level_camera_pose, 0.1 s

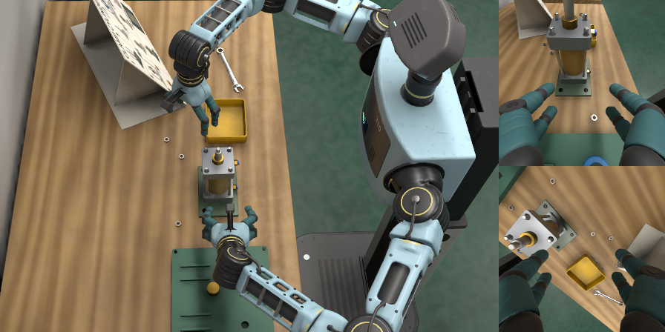R -76 1229 926, 0 100 0, -79 0 61, 89, tips 19 -52 131, 19 53 132, -19 52 132, -19 -53 132. L 17 1334 710, -3 57 82, 100 -1 5, 72, tips 19 44 131, 19 -44 132, -19 -44 132, -19 43 131. Base. Camera 1447, 4 84 54, 100 -5 0
R481807481500600500421500561089t500500500i500500500m500500500r500500500 L504833428497557582600499505072t500500500i500500500m500500500r500500500 B500500500

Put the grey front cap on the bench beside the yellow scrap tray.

R487803474500600500443500582092t500498499i500501499m500502499r500500499 L501835429495540592600500505076t500502500i500498500m500498500r500503500
